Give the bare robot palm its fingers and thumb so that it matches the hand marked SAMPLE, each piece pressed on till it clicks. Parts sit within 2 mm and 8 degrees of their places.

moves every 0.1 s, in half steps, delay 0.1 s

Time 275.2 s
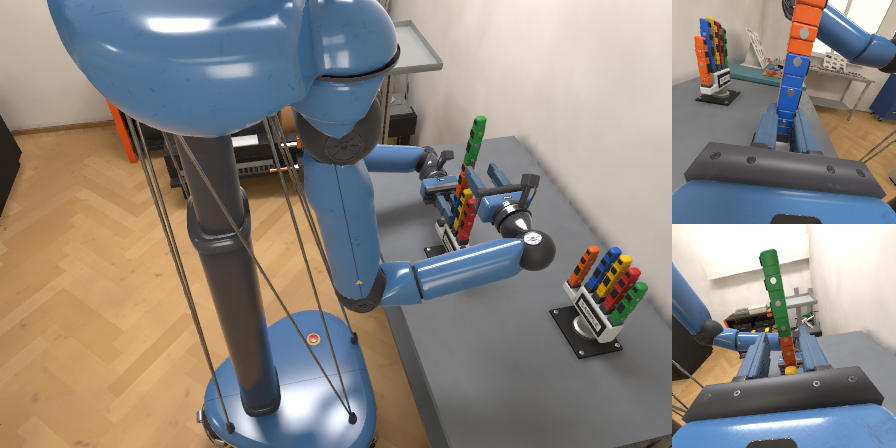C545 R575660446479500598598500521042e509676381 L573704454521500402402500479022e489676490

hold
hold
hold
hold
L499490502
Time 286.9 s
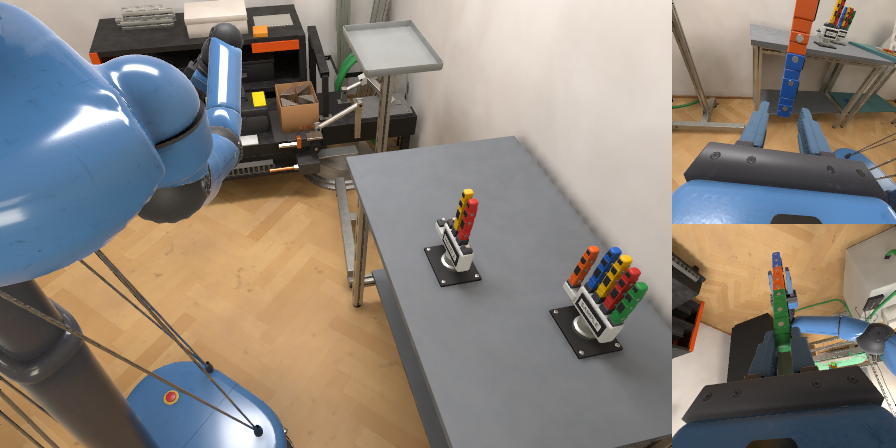C545 R399674522441581503495499400023e438650443 L379738523598521494494500400042e341685460

R500538500e500540500 L500538500e500540500
R499536498e500540500 L500536500e501542498
R499536498e500540500 L502538499e501542498
R500538500e500540500 L502540499e500540500
R500540500e500540500 L500542500e499540502
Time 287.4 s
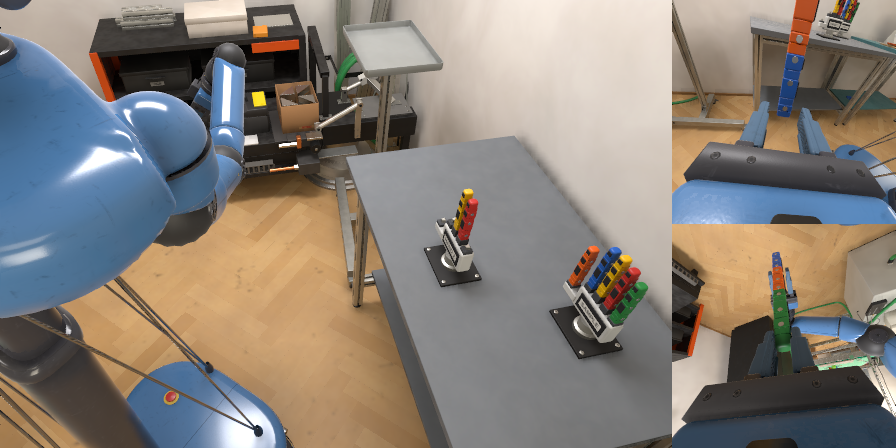C545 R400686522441581503495499400023e438661443 L380749523598521494494500400042e341696461

R500540500e500542500 L499542498e499540502
R500538500e500540500 L499538498e499540498
R499536498e500538500 L500536500e499540498
R499536498e500540500 L500536500e499540498
R500540500e500540500 L500540500e500540500
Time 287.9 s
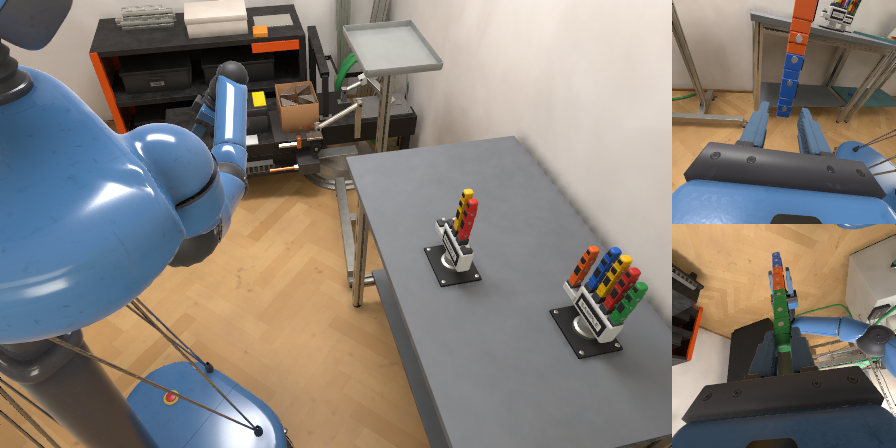C545 R399697522441581503495499400023e438672443 L379761523598521494494500400042e341708461

R500538500e500540500 L499540498e500540500
R502536499e500540500 L500538500e500540500
R501536498e500540500 L500538500e500540500
R499536498e500540500 L500538500e500540500
R500536500e500538500 L499538498e499540498
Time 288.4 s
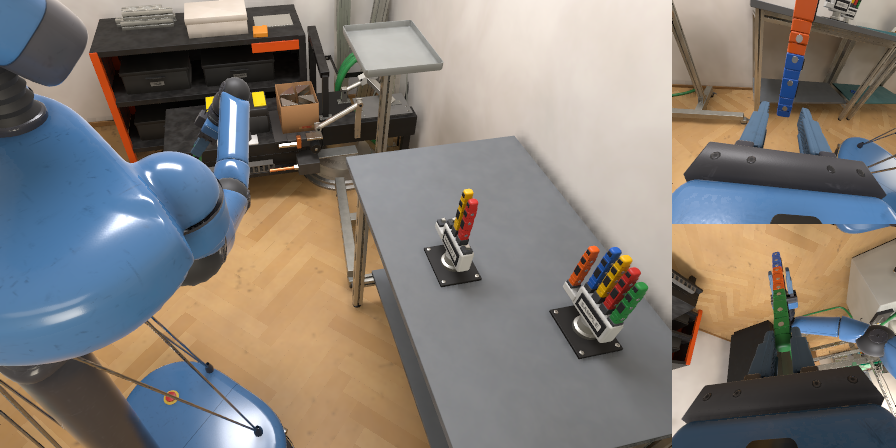C545 R400708522441581503495499400023e438683443 L379772523598521494494500400042e341719461

R500536500e500538500 L499536498e499540498
R500538500e500538500 L500538500e500540500
R500540500e500540500 L500540500e501540502
R500538500e500540500 L500540500e500540500
R499540498e500542500 L500540500e500540500
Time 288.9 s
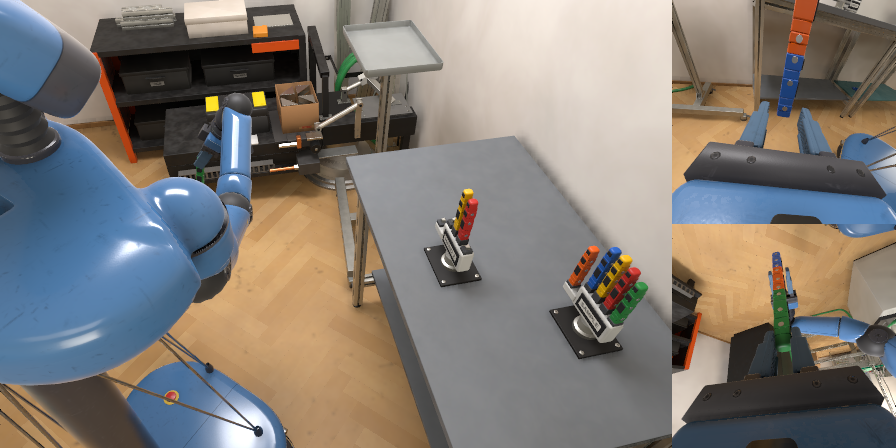C545 R400719522441581503495499400023e438694443 L379783523598521494494500400042e341730461

R499538498e500540500 L500538500e500540500
R500538500e500540500 L500540500e500540500
R500538500e500540500 L500542500e500540500
R502540499e500542500 L500540500e500542500
R500538500e500542500 L500538500e499542498
